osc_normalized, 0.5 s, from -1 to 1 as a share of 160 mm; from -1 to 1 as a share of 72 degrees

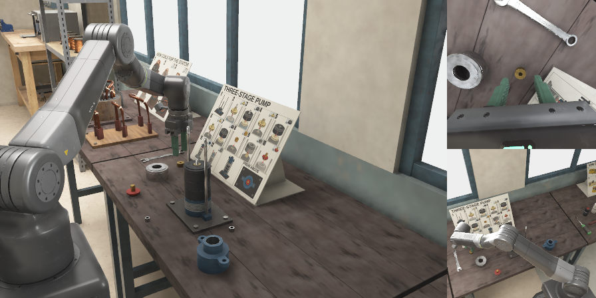R 592 482 61, 0 0 -100, 83 55 0, 46. Base. Camera 32 -769 606, 47 80 -37, 86 -51 0

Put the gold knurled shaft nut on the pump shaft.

[0.000, -0.002, -0.072, 0.000, 0.000, 0.000, 0.17, 0.000, 0.000, 0.000]
